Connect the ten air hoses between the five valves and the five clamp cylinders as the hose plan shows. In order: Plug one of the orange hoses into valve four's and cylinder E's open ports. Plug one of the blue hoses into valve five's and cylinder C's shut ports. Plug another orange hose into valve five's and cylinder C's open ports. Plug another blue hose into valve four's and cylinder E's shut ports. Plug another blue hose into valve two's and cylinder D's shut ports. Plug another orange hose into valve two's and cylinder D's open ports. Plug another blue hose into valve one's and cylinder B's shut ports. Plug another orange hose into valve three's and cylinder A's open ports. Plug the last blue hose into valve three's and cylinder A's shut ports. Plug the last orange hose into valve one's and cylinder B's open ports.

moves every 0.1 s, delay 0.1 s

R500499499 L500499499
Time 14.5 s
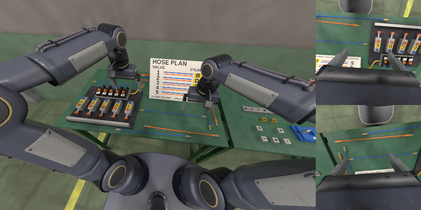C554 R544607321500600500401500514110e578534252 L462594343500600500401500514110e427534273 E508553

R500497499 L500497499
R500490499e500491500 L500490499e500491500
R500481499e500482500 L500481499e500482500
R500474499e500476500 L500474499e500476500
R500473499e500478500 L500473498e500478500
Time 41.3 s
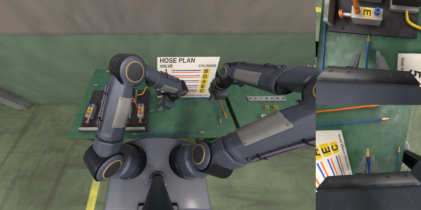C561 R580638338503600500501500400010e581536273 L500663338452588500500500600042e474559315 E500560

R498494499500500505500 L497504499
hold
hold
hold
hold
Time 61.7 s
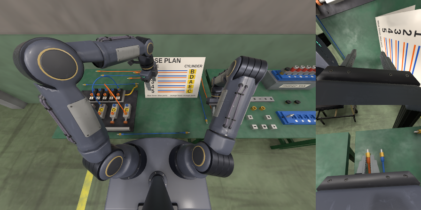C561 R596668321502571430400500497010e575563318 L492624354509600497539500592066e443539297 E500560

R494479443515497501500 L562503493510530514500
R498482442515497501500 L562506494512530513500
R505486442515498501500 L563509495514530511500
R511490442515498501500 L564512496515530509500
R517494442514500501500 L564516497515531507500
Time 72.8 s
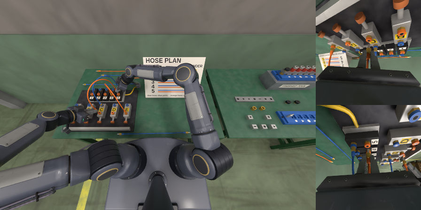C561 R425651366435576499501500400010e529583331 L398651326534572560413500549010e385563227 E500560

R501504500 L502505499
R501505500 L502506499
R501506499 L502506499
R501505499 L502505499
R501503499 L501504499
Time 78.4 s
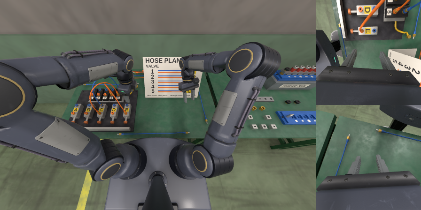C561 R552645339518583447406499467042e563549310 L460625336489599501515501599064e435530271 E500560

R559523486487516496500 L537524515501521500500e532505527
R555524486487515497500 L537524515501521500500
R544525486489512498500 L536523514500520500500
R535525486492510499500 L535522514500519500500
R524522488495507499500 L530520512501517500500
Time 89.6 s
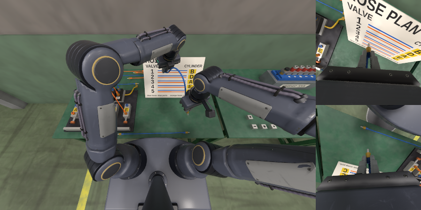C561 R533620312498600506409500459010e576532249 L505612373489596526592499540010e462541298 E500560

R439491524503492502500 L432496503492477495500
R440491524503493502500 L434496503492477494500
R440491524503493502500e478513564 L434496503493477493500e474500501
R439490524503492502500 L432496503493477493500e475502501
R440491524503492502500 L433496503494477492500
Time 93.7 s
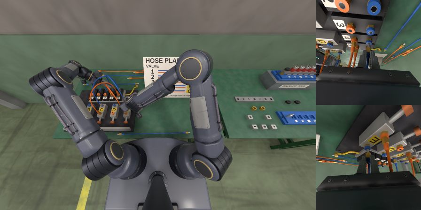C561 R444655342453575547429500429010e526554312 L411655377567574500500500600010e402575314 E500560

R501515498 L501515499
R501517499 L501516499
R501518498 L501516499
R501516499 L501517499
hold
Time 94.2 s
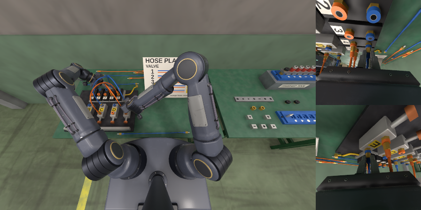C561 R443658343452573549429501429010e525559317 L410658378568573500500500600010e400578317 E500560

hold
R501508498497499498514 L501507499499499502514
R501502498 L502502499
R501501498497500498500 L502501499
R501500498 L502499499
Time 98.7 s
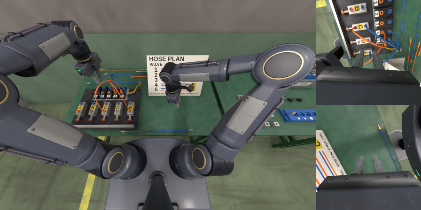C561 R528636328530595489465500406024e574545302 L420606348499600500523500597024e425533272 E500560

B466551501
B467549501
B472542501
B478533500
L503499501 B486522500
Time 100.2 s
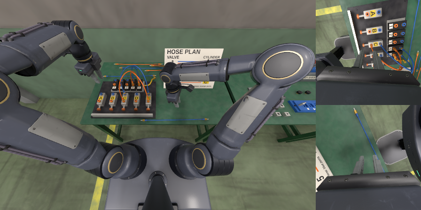C561 R529636328531595489466500406026e572546302 L421607348499600500523500597024e423533271 E500560

R524512495497494492500 L513516486502505504500
R535516492497491488500 L518523479502506505500
R547522490497488484500 L524531472502507507500
R555527489496486481500 L528537467503508508500
R559530489497485480500e501514517 L529538466503508508500
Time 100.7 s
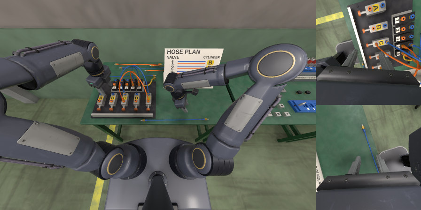C561 R546645325551586490480500402042e573547304 L429619339490599504533500594060e423532266 E500560

R557530490498486481500e501518520 L526534469503507507500
R550530492499488483500 L520527475502506505500
R542530493500490486500 L515520481501505503500
R530526495500493491500 L509511489501503502500
R520521496500496495500 L505505495
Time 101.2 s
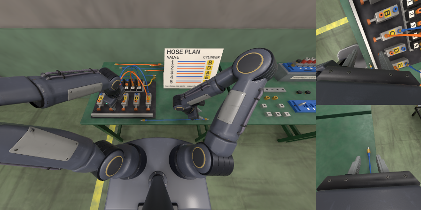C561 R571661321575567501502500400042e572556314 L440634326481598509543500590060e423531263 E500560

R512515498 L502501497
R506509499
R502505499
hold
hold
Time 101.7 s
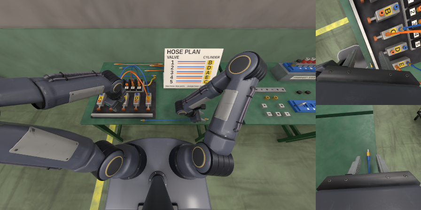C561 R576667321576564503504500400042e572562319 L441635325480598510544500590060e423531263 E500560

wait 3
L499500499
hold
L499500499
hold
hold
R503503500500500500480
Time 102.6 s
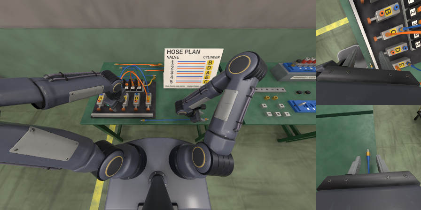C561 R576667321576565503504500400042e572562319 L440635325480598510544500590060e423531263 E500560

R507507500
R510512501500501500500
R512516501501502499500
R510517500
R507514500
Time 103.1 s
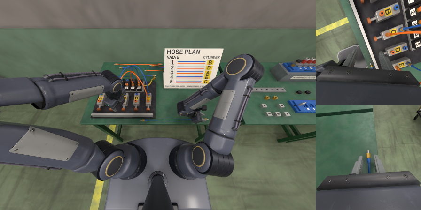C561 R580672321577564501502500400023e574566321 L440635325480598510544500590060e423531263 E500560

R504510500e505510505
R502506499
R500503499
hold
hold
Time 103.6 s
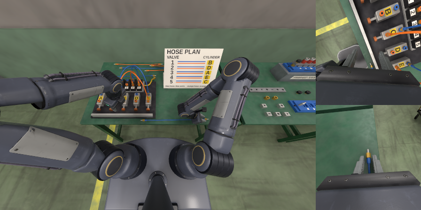C561 R582677322577564502502500400022e575571324 L440635325480598510544500590060e423531263 E500560

R500499499500500500478
hold
hold
hold
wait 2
R500498499 L505497496500500501500
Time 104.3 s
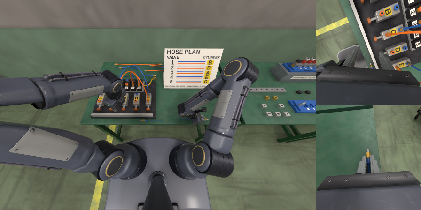C561 R582677321577564502502500400010e575571324 L440635325480598510544500590060e423531263 E500560

R500495499500500501500 L511494493
R500490499500500502500 L520489488501500502500
R500487498500500503500 L528487484502499503500
R499483498500499506500 L538487481502498504500
R499479497500499510500 L546490482502497505500
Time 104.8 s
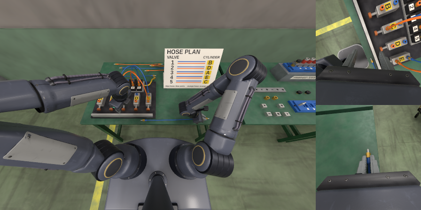C561 R582673321575566502502500400010e576567321 L450630320477597511543500590060e423531262 E500560

R498478496500499514500 L551497486503495507500
R499478496499499518500 L554505490503492508500
R502478495499499521500 L557515496503490510500
R506480494499500521500 L556521500504489511500
R510482494499501521500 L557525503504488511500e584518537
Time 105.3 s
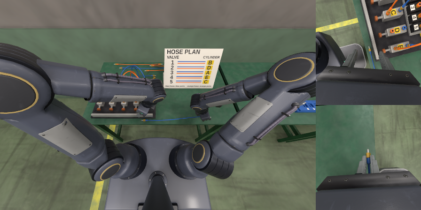C561 R581661320552585502504500400010e586548297 L477633316461591512531501595060e442530277 E500560

R513483496499501520500 L557526504503487511500
R517484496500502519500 L554527504502488511500
R520485496500503519500 L549528504502489511500
R521486495500503518500 L538527503502491509500
R520487496500502517500 L528527503501492507500
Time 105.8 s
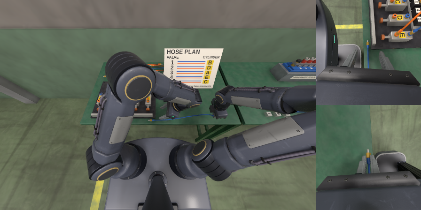C561 R590653318519598500500500400010e586537268 L505646318441580506510500599060e482544292 E500560

R516489496500501514500 L515523502501495504500
R512490497500501512500 L506519501500497502500
R508492497501501509500 L500513500
R506495498501501506500 L497508500
L497504499
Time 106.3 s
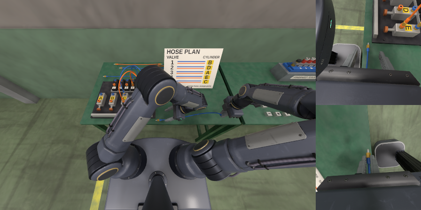C561 R597649316498600501497500400010e585536261 L511657319435576502503500600060e496557296 E500560

hold
hold
hold
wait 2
R497499499 L498499499
hold
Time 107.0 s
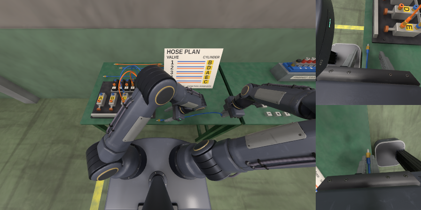C561 R598649316497600501497500400010e585536261 L510657319436577502503500600060e496557297 E500560

hold
hold
L497503499500500499462
L495507499
L492513499500500498500
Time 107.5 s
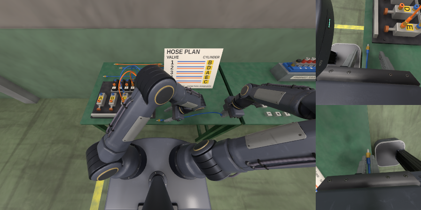C561 R597649316497600501497500400010e585536261 L509658319436577502504500600060e496557297 E500560

L491518500500500497500
L489522500500501496500
L489523499500501495500
L490522499
L491519499500500497500
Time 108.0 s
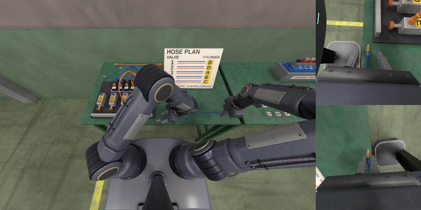C561 R597649316497600501497500400010e585536261 L505668319441580502505500600043e495559300 E500560

L494515499
L495512499
L497508499
L498505500
hold
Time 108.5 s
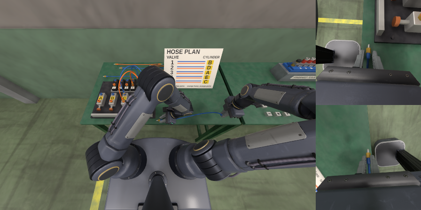C561 R597649316497600501497500400010e585536261 L503675319442581502504500600022e496562302 E500560

hold
hold
L499499499500500499478
hold
L499500499
hold
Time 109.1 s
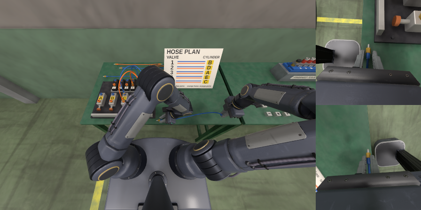C561 R597649316497600501497500400010e585536261 L502675319443582502504500600022e496562302 E500560

hold
hold
hold
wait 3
R494495499500502500500 L499496499
R487491499500503500500 L499491499
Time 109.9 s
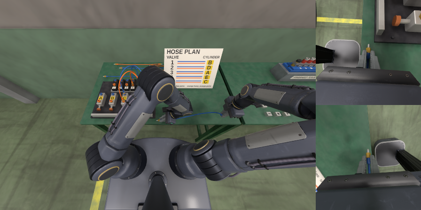C561 R597649316497600501497500400010e585536261 L503676319443582502504500600010e496562302 E500560

R477486499500506500500 L496484501
R469482500500509500500 L492477504501500499500
R459475501500512499500 L487468510500499498500
R452470501499514499500 L482461514500499497500
R446468501499515499500 L476455518500499496500
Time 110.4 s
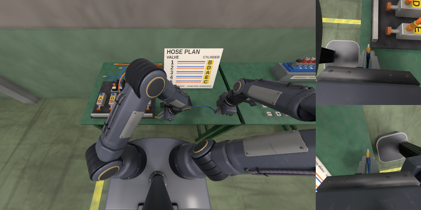C561 R582640317498600501482501402010e578533256 L499664322444583502504500600010e490555301 E500560

R443466501500516500500 L471450522500499495500
R442466501500516500500 L468449525500498494500
R443467501499516500500 L467449525500498494500
R443467502499517500500 L467448526500499494500
R442466502499517500500 L467448526500499495500
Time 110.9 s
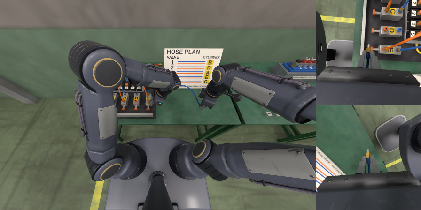C561 R554623318500600500455500411010e574531249 L484639334453588501501500600010e465540296 E500560

R442465501499517500500 L467448526500498495500
R443466501499516500500 L467449526500498495500
R443467502499516500500e515510550 L467449526500499494500
R442468504500517500500e509512561 L466450527501499494500
R444474507500517501500 L466459529501498493500
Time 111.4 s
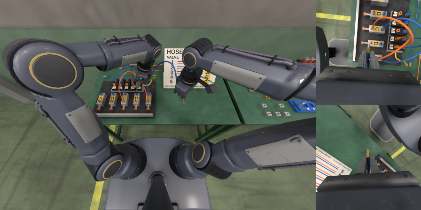C561 R525605319501600499431500428010e580534264 L467612348463593499499500600010e446534289 E500560

R443480511501518501500 L465467532501497491500
R444491517502518502500 L464480535500496489500
R444499523504518503500 L463490539501495488500
R445507529506518504500 L462502543502494486500
R445513534508519504500 L461509546502493485500
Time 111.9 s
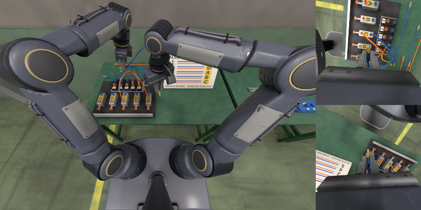C561 R496599327499600503412500453010e571539292 L449600367481598498492500600010e438537292 E500560

R444516537509520503500e453515535 L459514548502493484500
R446517538509519503500 L460516547503494484500
R449520538510518503500 L462518546504494483500
R454523536511516503500 L466520542505494483500
R462529534513514502500 L472526535505494482500
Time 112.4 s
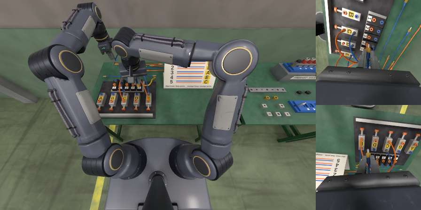C561 R469608346498598518401501485010e546546308 L429608391511599502481500598010e429551310 E500560

R472535532516511502500 L480534527505495481500
R484542529519507502500e477512506 L490542518505497479500
R493548526520504501500e482511505 L497547510506498479500
R500551522520502501500e484510504 L503551503506499480500
R504548517518501501500e484509503 L506548498505499482500
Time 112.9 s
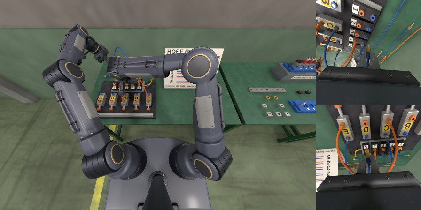C561 R457629361501589546400501500010e529553312 L421629402544589512475500597010e415570319 E500560

R506543512515500501500 L507544496504500485500
R505537508511499500500 L505537497503500489500
R503527503507499500500 L504527498502500493500
R503519501505500500500 L502518499501500496500
R502512499 L501512499501500498500
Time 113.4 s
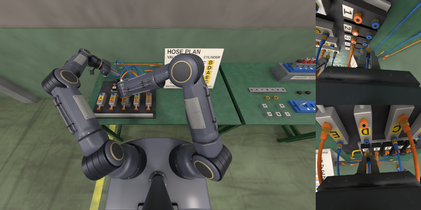C561 R458648366500577564400500500010e521558313 L423648402562577516474500597010e405580319 E500560

R502507499 L501507499
R502504499501500500500 L502503498
hold
hold
hold
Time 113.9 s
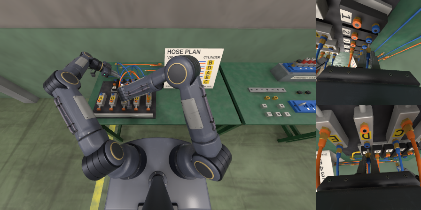C561 R458652366500575566400500500010e518559313 L423652402563576517474500597010e403582319 E500560

hold
hold
R503498500 L502498499500500499500
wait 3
R501501498 L502501498
R501503498 L502503498500500501500
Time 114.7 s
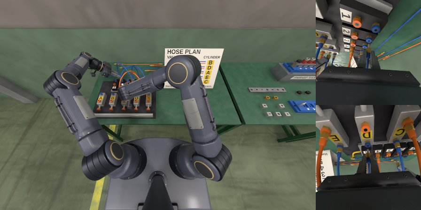C561 R459651366500576566400500500010e519559313 L423651402563576517474500597010e403582319 E500560

R501505499 L501504498
R501506499 L501505499
R501506499 L501506499
R501505499 L501505499
R501504499 L501503498
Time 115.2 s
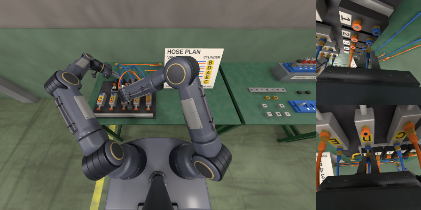C561 R459654366500576565400500500010e518560313 L423654402563576517474500597010e403583319 E500560

R501502499 L501502498
R501502499
hold
hold
R501503499 L501502499
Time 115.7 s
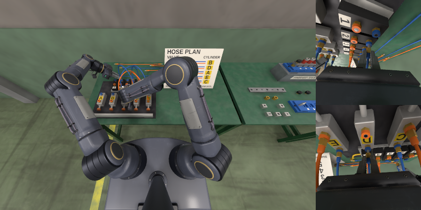C561 R459655366500575566400500500010e517561314 L423655402563576517474500597010e403584320 E500560

R501505499 L501504499
R501508499 L501508499
R501512499 L501511499
R501513499 L501513499
R501515499 L502515498
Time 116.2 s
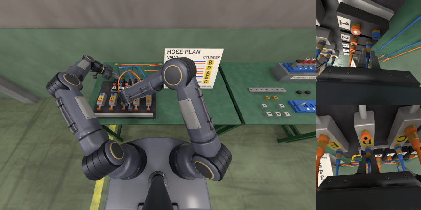C561 R458657367500574567400500500010e516562314 L423657402563575517474499597010e403585321 E500560

R501517499 L502516499
R501513499 L502514499
R501514499
hold
hold
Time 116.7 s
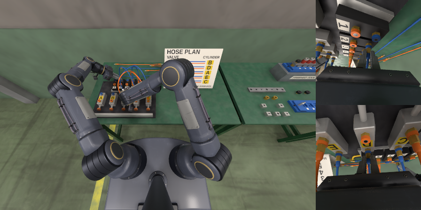C560 R458658367500573568400500501010e514563315 L422658403564575518474499597010e402587322 E500560

R501507499496500500514 L502507499498500502514
R502503499 L502503499
R502501499 L502502498
L501501498
R501499497497499500500 L500494498500500503500
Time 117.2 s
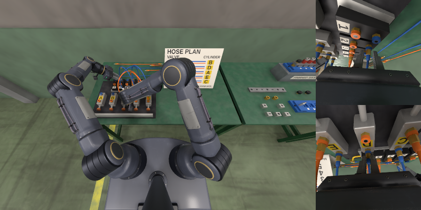C561 R459658366501575566400500501013e516562314 L423659402563576516474501597024e403586320 E500560

R501494494496499500500 L497491497500500505500
R501486490493500500500 L494485497499500507500
R501480487491500500500e516493503 L492480496498500509500
R499472485487500500500e521492504 L492472495496500513500
R498464482483500500500e522492503 L494464494495500516500
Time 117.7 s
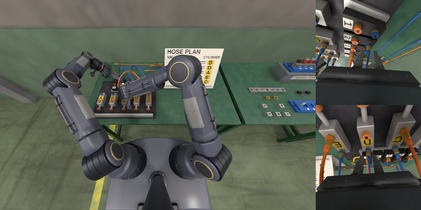C561 R459653362500582557400500500024e520560314 L420653401555583515474500597024e405581319 E500560

R496454481480500501500e521493502 L498457494495501519500
R496450482479499500500e517497503 L501456493495502521500
R500448486478496499500 L501458495495505523500
R505449490479492499500 L501461497495509526500
R515454497481486499500 L499470498495513527500
